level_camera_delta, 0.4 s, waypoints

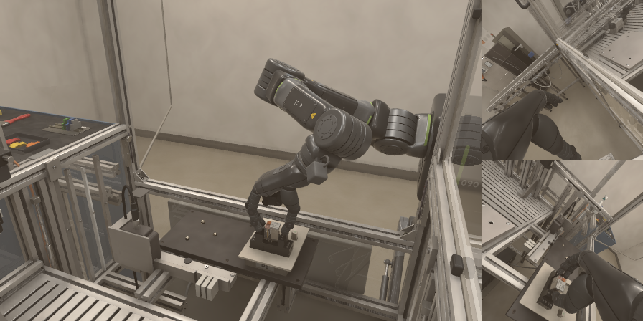R 55 404 576, -2 100 0, -93 -2 37, 34, tips 15 23 124, 24 71 126, 6 71 126, -10 40 62, -21 39 57. L 411 255 373, 0 100 0, 39 0 92, 96, tips 15 12 123, 21 -106 124, 4 -106 125, -13 -107 122, -28 -104 102. Camera 481, 0 42 91, 100 1 0

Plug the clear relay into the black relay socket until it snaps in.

R502481499499503498474t500513500i500488500m501486499r500500504l500500502 L500500500
